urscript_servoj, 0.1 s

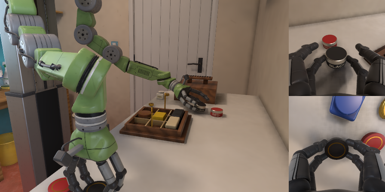R joints 28 15 41 35 144 111 -63, 532 -438 24, 0 0 -100, -100 1 0, 40, tips 18 -28 146, 18 28 146, -18 28 146, -18 -29 146. L joints 18 -9 51 30 89 -48 10, 667 220 45, 84 -40 -37, -43 -90 0, 86, tips 18 51 147, 18 -51 147, -18 -33 151, -18 31 151. Torso joints 847. Base. Camera 763 -740 333, -36 90 -26, 93 37 0
servoj([0.4911, 0.2617, 0.7216, 0.6043, 2.5183, 1.9313, -1.1077]) # right
rq_move(174) # right
set_thumb([0.018, -0.028, 0.146]) # right
set_index([0.018, 0.028, 0.146]) # right
set_middle([-0.018, 0.028, 0.146]) # right
set_ring([-0.018, -0.029, 0.146]) # right
servoj([0.3187, -0.1540, 0.8960, 0.5193, 1.5611, -0.8402, 0.1788]) # left
rq_move(82) # left
set_thumb([0.018, 0.051, 0.147]) # left
set_index([0.018, -0.051, 0.147]) # left
set_middle([-0.018, -0.033, 0.151]) # left
set_ring([-0.018, 0.031, 0.151]) # left
set_torso([0.847])
set_base([0.000, 0.000, 0.0000])

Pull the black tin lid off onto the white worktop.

servoj([0.4919, 0.2671, 0.7120, 0.6018, 2.5232, 1.9218, -1.1036]) # right
rq_move(204) # right
set_thumb([0.018, -0.017, 0.143]) # right
set_index([0.019, 0.011, 0.141]) # right
set_middle([-0.017, 0.011, 0.141]) # right
set_ring([-0.017, -0.011, 0.141]) # right
rq_move(83) # left
set_middle([-0.018, -0.014, 0.147]) # left
set_ring([-0.018, 0.011, 0.147]) # left
set_base([0.000, 0.000, 0.0001])
